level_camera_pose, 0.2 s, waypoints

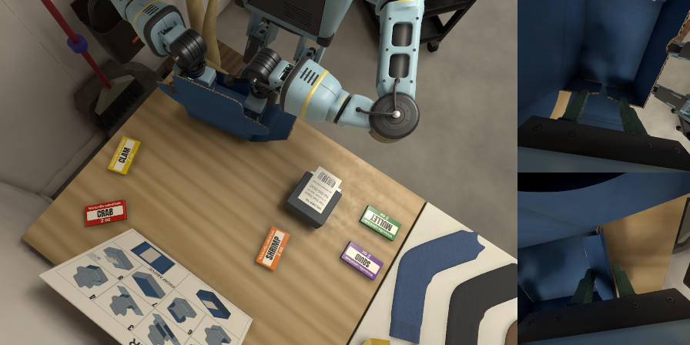R -143 919 528, 0 100 0, -92 0 40, 34. L 40 880 448, -1 100 -1, 40 1 92, 54. Base. Camera 1766, 4 96 28, 100 -4 0
R464730382500600500408500540034 L510720362499600499540501592054 B500500500

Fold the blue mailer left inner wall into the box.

R463730382500600500408500540031 L510722362500600499540501592056
